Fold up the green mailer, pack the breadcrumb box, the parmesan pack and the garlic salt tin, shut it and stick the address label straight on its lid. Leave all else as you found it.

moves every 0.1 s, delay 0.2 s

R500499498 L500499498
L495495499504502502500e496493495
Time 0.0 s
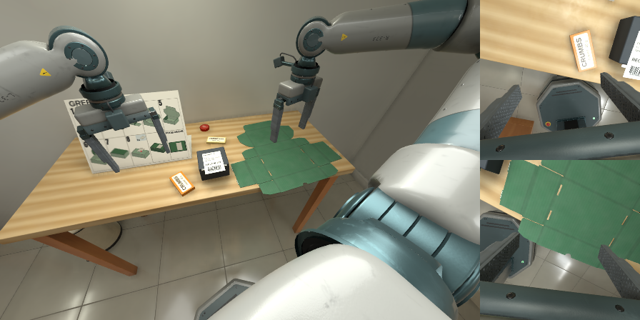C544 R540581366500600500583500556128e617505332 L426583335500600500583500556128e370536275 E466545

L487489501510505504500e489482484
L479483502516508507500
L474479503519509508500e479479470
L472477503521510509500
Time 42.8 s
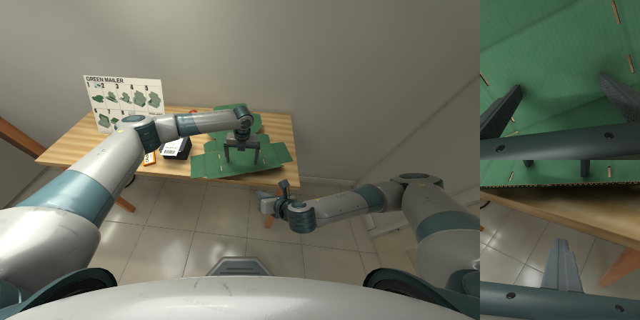C551 R517660331466571562594526523000e623603303 L499660374500600500600500492125e423580338 E500552

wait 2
L501505497
L504505495500499500500
L508505493500498500500
L510505491
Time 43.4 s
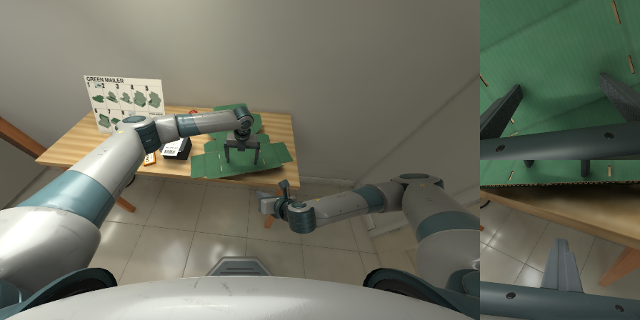C551 R517660331466571562594526523000e623603303 L500660374500600500600500492124e423581339 E500552

L511505490500498500500
L511506489500498500500e509503501
L511506489
L511506488499498500500
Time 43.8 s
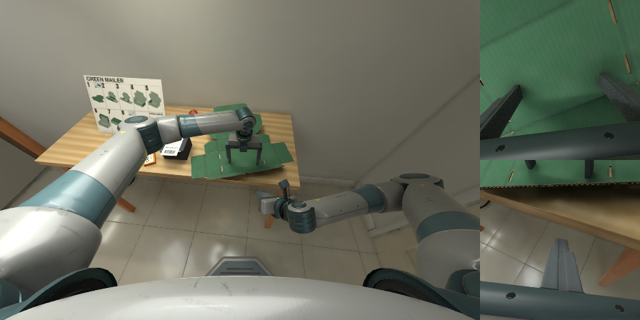C551 R517660331466571562594526523000e623603303 L502660372500600500600500494125e425581339 E500552

L512506488
L512506489500498500500
L512506489
L512506489500498500500
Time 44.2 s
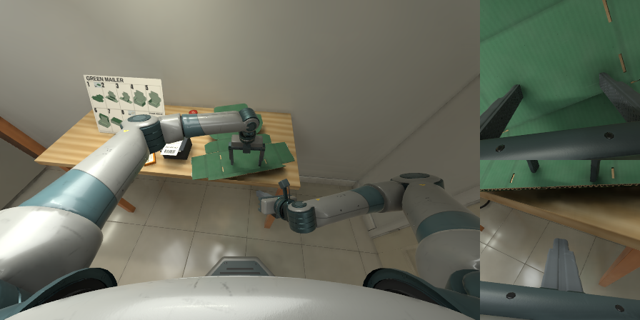C551 R517660331466571562594526523000e623603303 L505659371500600500600500495124e427580339 E500552

L512506488
L512505489499498500500
L511505488
L510505490500498500500
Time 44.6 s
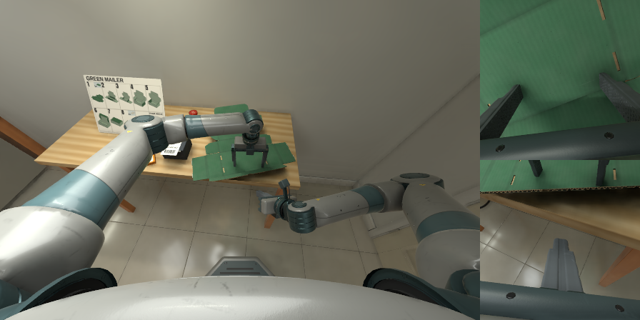C551 R517660331466571562594526523000e623603303 L508659368500600501600500497124e429581339 E500552

L507505491
L505505493
hold
hold
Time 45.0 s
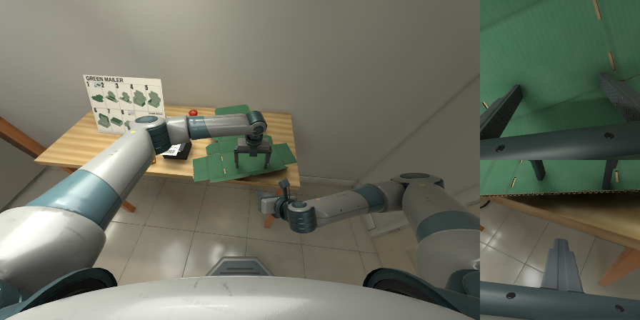C551 R517660331466571562594526523000e623603303 L512659366500600501600500499124e432582339 E500552

hold
hold
R494500495498501499500 L501503496
R489501490496503499500 L501501496
R484502486494505498500e472512515 L500499497
